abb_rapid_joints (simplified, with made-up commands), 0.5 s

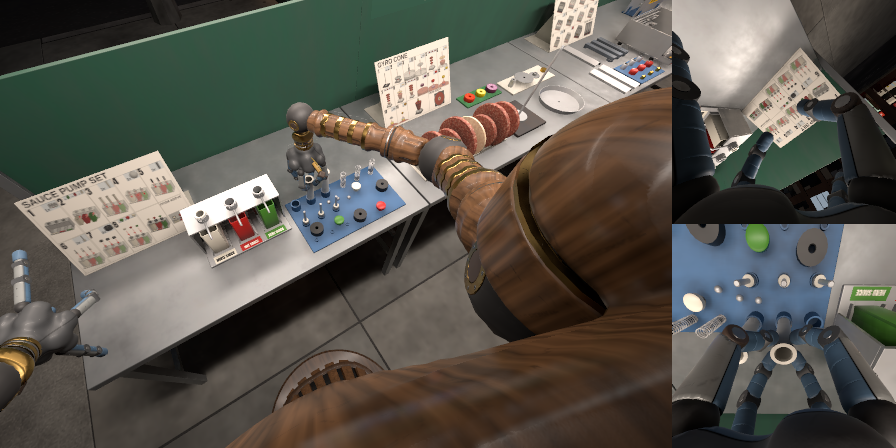R joints 44 58 -88 77 57 -85 -14, 748 -273 939, 1 -1 -100, 68 74 0, 28, tips 0 -24 179, 24 0 179, 0 24 179, -24 0 179. L joints 100 77 -125 133 9 -46 -23, 570 440 1082, 75 2 -66, -3 100 0, 57, tips 0 39 179, 146 0 158, 0 -38 179, -145 0 158. Torso joints 543. Base. Camera 96 -31 1772, 45 -25 -86, -48 -88 0
T_ROB_R: MoveAbsJ [43.5,57.6,-87.6,76.6,57.4,-84.6,-13.7], v10, fine, tool0;
T_ROB_R: g_MoveTo 28.3;
T_ROB_R: Set_thumb [0.0,-23.8,178.6];
T_ROB_R: Set_index [24.4,0.0,178.9];
T_ROB_R: Set_middle [0.3,24.1,179.1];
T_ROB_R: Set_ring [-23.8,0.0,179.2];
T_ROB_L: MoveAbsJ [100.3,76.7,-125.0,133.3,9.4,-45.9,-22.6], v10, fine, tool0;
T_ROB_L: g_MoveTo 57.2;
T_ROB_L: Set_thumb [0.0,38.6,178.5];
T_ROB_L: Set_index [145.9,0.0,157.7];
T_ROB_L: Set_middle [-0.5,-38.2,178.8];
T_ROB_L: Set_ring [-145.2,0.0,158.4];
Set_torso [543.3];
Set_base [0.0,0.0,0.0];

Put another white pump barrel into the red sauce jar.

T_ROB_R: MoveAbsJ [44.0,58.3,-86.8,78.5,57.9,-86.4,-13.0], v40, fine, tool0;
T_ROB_R: g_MoveTo 7.9;
T_ROB_R: Set_thumb [0.0,-15.9,174.3];
T_ROB_R: Set_index [11.1,0.0,172.3];
T_ROB_R: Set_middle [0.3,10.3,172.5];
T_ROB_R: Set_ring [-10.0,0.0,172.6];
T_ROB_L: g_MoveTo 57.7;
T_ROB_L: Set_thumb [0.0,38.8,178.6];
T_ROB_L: Set_index [145.9,0.0,157.9];
T_ROB_L: Set_middle [-0.4,-38.6,178.9];
T_ROB_L: Set_ring [-146.5,0.0,157.9];
Set_base [0.0,0.1,0.0];
